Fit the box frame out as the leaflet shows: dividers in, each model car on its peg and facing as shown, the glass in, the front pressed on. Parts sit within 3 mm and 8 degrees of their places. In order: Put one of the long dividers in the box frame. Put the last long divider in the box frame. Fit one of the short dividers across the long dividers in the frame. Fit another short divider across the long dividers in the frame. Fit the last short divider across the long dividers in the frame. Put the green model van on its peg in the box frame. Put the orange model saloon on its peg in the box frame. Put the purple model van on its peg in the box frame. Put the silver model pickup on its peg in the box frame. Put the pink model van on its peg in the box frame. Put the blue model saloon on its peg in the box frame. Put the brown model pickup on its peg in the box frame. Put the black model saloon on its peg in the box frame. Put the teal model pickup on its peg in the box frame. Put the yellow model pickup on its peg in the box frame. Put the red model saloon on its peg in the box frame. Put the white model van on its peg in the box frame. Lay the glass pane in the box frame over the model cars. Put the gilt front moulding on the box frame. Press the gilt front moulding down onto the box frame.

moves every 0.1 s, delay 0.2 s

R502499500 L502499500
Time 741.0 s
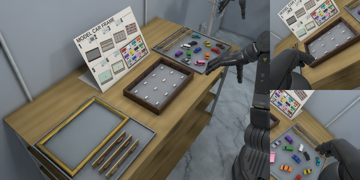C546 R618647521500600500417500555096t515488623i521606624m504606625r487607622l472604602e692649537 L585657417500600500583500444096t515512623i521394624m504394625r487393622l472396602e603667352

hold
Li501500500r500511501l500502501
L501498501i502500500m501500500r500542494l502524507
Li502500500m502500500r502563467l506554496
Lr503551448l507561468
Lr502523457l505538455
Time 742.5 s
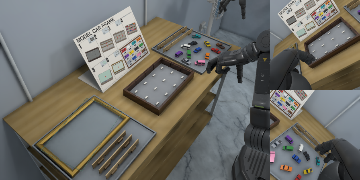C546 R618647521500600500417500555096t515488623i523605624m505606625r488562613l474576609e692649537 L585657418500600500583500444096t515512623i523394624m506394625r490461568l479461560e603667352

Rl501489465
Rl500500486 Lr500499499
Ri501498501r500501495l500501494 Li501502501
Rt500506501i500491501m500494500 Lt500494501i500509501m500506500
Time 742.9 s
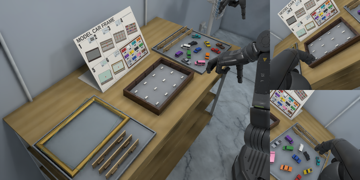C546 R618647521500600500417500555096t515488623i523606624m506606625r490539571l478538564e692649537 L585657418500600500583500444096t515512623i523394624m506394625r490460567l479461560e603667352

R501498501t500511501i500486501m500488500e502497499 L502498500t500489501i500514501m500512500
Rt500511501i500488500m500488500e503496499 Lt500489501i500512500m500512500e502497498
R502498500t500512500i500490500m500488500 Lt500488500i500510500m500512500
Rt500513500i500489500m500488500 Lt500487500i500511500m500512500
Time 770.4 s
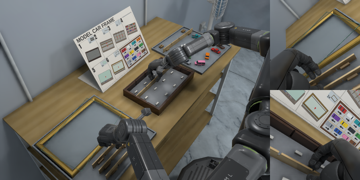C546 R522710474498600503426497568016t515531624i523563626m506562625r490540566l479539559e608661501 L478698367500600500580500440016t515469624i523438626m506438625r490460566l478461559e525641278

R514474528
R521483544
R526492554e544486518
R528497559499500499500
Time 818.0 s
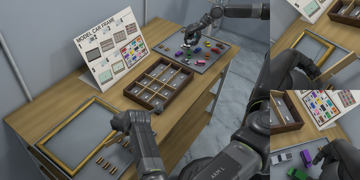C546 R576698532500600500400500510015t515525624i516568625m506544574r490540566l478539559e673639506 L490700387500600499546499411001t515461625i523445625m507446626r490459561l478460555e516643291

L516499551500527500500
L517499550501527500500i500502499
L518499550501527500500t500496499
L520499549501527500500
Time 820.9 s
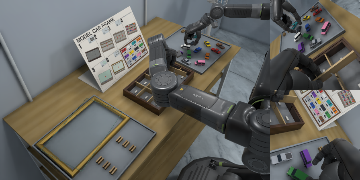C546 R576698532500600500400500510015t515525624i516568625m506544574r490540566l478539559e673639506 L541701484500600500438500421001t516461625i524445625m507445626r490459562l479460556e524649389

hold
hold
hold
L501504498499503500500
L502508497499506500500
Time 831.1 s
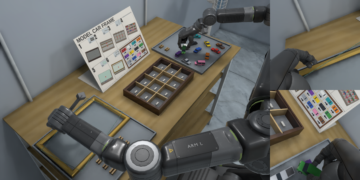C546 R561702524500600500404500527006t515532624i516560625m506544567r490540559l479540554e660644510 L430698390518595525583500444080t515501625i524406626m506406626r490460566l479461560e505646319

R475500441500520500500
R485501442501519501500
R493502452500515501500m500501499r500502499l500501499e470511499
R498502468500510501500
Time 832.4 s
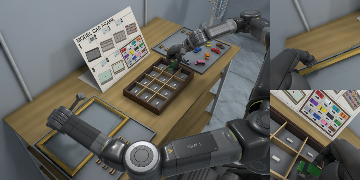C546 R547704492500600500421500562006t515532624i516561625m506545563r490543556l478542551e639653511 L430698390518595526583500444080t515501625i524406626m506406626r490460566l479461560e505645319

R501515500
R501513499
R501509499
R501506500
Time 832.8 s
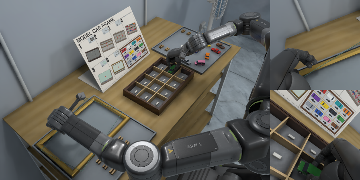C546 R547710492499600500422499562006t515532624i516561625m506545563r490543556l478542551e639655510 L430698390518595526583500444080t515501625i524406626m506406626r490460566l479461560e505645319

R501504500
hold
hold
hold
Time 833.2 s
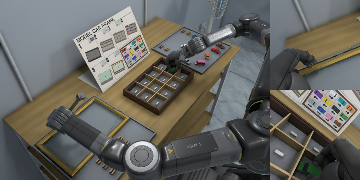C546 R547713492499600500422499562006t515532624i516561625m506545563r490543556l478542551e639657510 L430698390518595526583500444080t515501625i524406626m506406626r490460566l479461560e505645319

hold
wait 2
R501500500
hold
hold
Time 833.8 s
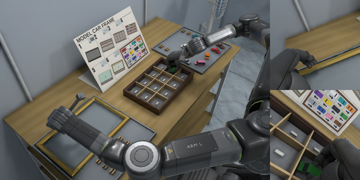C546 R547713492499600500422499562006t515532624i516560625m506545563r490543556l478542551e639657510 L430698390518595526583500444080t515501625i524406626m506406626r490460566l479461560e505645319

Li500499500m500501500
Lt500503500i498496500m499513497
Lt500507499i495493499m499536483
Lt500510499i493491499m499544463
Lt500508498i493493498m501534459
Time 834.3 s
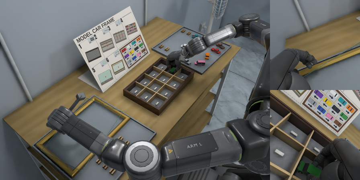C546 R547714492499600500422499562006t515532624i516560625m506545563r490543556l478542551e639657510 L430698390518595526583500444079t515503625i523403626m506415624r490460566l479461560e505645319

Lt500505499i498496499m501514471
Rt503513496 Li498499500m501504488
Lm500501493
Lm500500495
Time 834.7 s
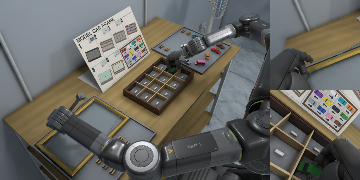C546 R547714492499600500422499562006t515532624i516560625m506545563r490543556l478542551e639657510 L430698390518595526583500444072t515512623i516394624m506456580r490460566l479461560e505645319

hold
Rt501506498i501494498 Lt500494501i500504501
R501500500t499500500i500499500 L501498500t500489501i500510501
Rt500499500i500501500 Lt500495501i500505501
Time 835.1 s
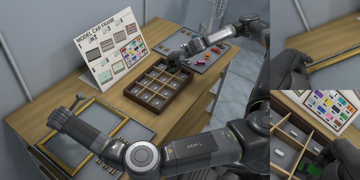C546 R547714492499600500422499562006t516532624i516561625m506545563r490543556l478542551e639657510 L430698390518595526583500444071t515512623i515396624m506456574r490460566l479461560e505645319

Rt500499500i500502500 Lt500493502i500507501m500500498r500500498l500500498
R501499500t500498500i500502500 Lt500497500i500500499m500501500r500500501l500500499
Rt501497500i500503500 Lt500496500i500501500r500500501
R501494500t500497500i499504500 Lt500494500i500504500m500500499r500500499l500500499
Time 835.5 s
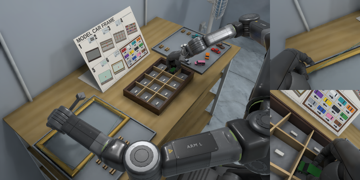C546 R547714492499600500422499562008t515530624i516562625m506545563r490543556l478542551e639657510 L430698390518595526583500444057t515503625i515406626m506456573r490460565l479461559e505645319

R501488500t500496500 Lt500500499i500500499m500499500r500500501l500500501
R502479502i499504500 Lt500498500i500503500r500500499
R503473504500499500500i500502500m500500502r500499502l500499501 Lt500503500i500497500m500500501r500500501
R510473515500497500500m500499507r500498506l501498505 Lt500502500i500498500
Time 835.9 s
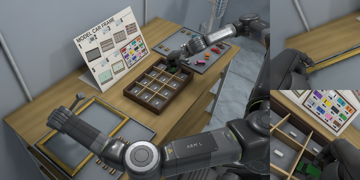C546 R547711492499600500422499562013t515527624i515565625m506545563r490543556l478542551e640655510 L430698390518595526583500444052t515499625i515408626m506456573r490460566l478461559e505645319

R519482531500494500500t500500501i500501501m500499505r500499505l500498503e532480503
R531491545500492500500m500499507r500499503l501498505e548478500
R540497550500491500500m500500505r500500502l500499504e554480495 L502498500
R547499547500490500500m500500505r500500502e557480490
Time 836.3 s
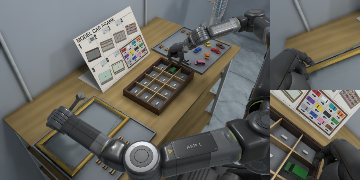C546 R552702501499600500418499558015t515526624i515568625m506544568r490541561l478540554e651648511 L430698390518595526583500444055t515501625i515406625m506456574r490460566l478461560e505645319

R552499543500489500500t500499500r500500502l500500502
R557499537500489500500r500500502l501500502
R561500530500490500500r500500502
R563505522500490500500r500500502
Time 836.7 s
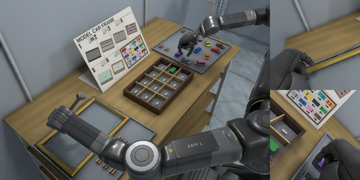C546 R571702519499600500411499546015t515526625i515568626m507544573r490541563l478539558e674639506 L430698390518595525583500444055t515501624i515406625m506456574r490460566l478461560e505645319

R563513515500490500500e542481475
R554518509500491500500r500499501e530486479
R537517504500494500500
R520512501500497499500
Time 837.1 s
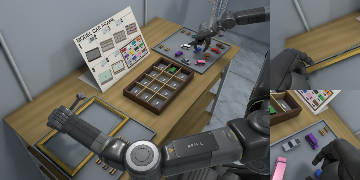C546 R596706527499600500406499533015t515525625i515568626m507544574r490541565l479539560e691631497 L430698390518595526583500444055t515501624i515406625m506456574r490460566l478461560e505645319

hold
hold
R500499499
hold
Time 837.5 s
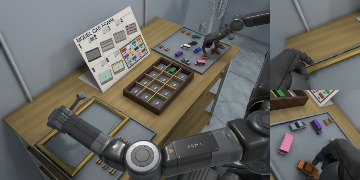C546 R603710528500600500404500529015t515525625i515568626m507544574r490540566l479539560e692630495 L430698390518595525583500444055t515501624i515406625m506456574r490460566l478461560e505645319

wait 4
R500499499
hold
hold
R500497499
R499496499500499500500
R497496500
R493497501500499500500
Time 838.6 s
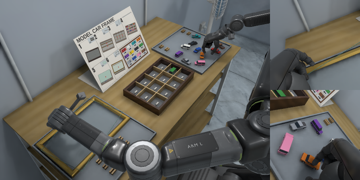C546 R603710528500600500404500529015t515525625i515568626m507544574r490540566l479539560e692630495 L430698390518595525583500444055t515501624i515406625m506456574r490460566l478461560e505645319

R485499503500498500500
R480500504500496500500
R483501502
R491501501
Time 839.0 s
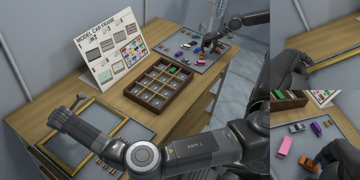C546 R599709529500600500404500527015t515525625i515568626m507544574r490540566l479539560e689632498 L430698390518595525583500444055t515501624i515406625m506456574r490460566l478461560e505645319

hold
hold
hold
hold
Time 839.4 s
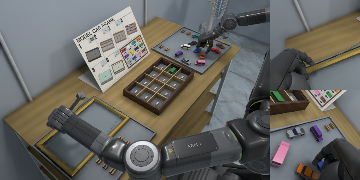C546 R595710530500600500403500525015t515525625i515568626m507544574r490540566l479539560e687633499 L430698390518595525583500444055t515501624i515406625m506456574r490460566l478461560e505645319

R501503499
R501507499
R500508499
R500507500
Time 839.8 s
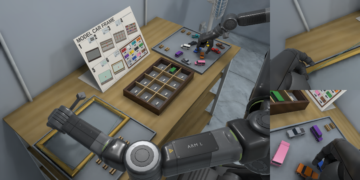C546 R596711529500600500403500525015t515525625i515568626m507544574r490540566l479539560e687633499 L430698390518595525583500444055t515501624i515406625m506456574r490460566l478461560e505645319

R501504499
R501502499
hold
hold
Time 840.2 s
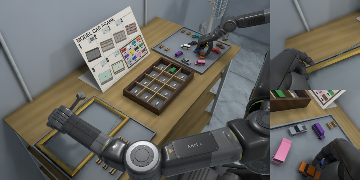C546 R596714529500600500403500525015t515525625i515568626m507544574r490540566l479539560e686634500 L430698390518595525583500444055t515501624i515406625m506456574r490460566l478461560e505645319

hold
Rt499506500i500494500
R500499499
R500500499t500505500i501494500
Rt500501500
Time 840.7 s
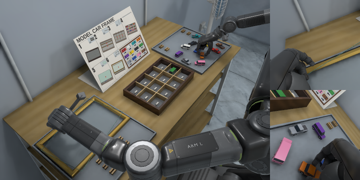C546 R596714529500600500403500525009t515529625i515564626m507544574r490540566l479539560e686634500 L430698390518595525583500444055t515501624i515406625m506456574r490460566l478461560e505645319

R500501499t501506498i501493498r500500499l500500499
Rt501512496i501488496m500500497r500500497l500500497
R501500499t502515495i502486495
R501498499m500500497r500500497l501500497
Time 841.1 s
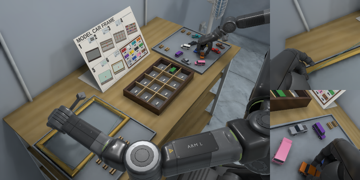C546 R596714529500600500403500525007t515530624i516561626m507544574r490540565l479539559e686634500 L430698390518595525583500444055t515501624i515406625m506456574r490460566l478461560e505645319

R501492499i502486495m500500497r500500497l501501497
R500485500m500500497
R497475500m500500497r500500497l500500498
R492470500500501500500m500500497l500500498
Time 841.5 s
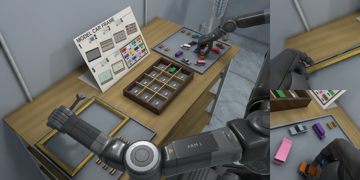C546 R596712529500600500403500525006t515532624i515561625m507544569r490540561l479540555e687634500 L430698391518595525583500444055t515501624i515406625m506456574r490460566l478461560e505645319

R475474500500504500500m500500497r500501497l500500498
R457484500500507500500
R442492497500509500500m500500497l500501498
R435496492500511500500r499501499
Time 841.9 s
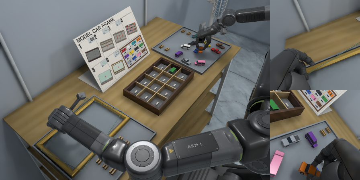C546 R589703530500600500404500528006t515532624i515561625m507544566r490541558l479540553e686634500 L431697390517595526583500444055t515501624i515406625m506456574r490460566l478461560e505645319

R434498484501512500500
R436499476501512500500e441518516
R440498468501511500500m500501499r500501499l500501499
R444498462501511500500
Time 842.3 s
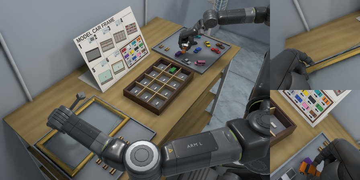C546 R564702526500600499409501542006t515532624i515561625m507544563r490542557l478541551e667643509 L430698391518595525583500444055t515501624i515406625m506456574r490460566l478461560e505645319

R449501455501511500500
R454503454500511501500
R466503461500509501500
R479503472500506500500
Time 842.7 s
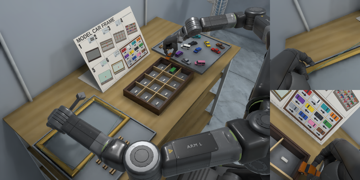C546 R542703511501600500417501555006t515532624i515561625m507545563r490542556l478542551e643649512 L430698390518595525583500444055t515501624i515406625m506456574r490460566l478461560e505645318

R491501485500503500500
hold
hold
hold
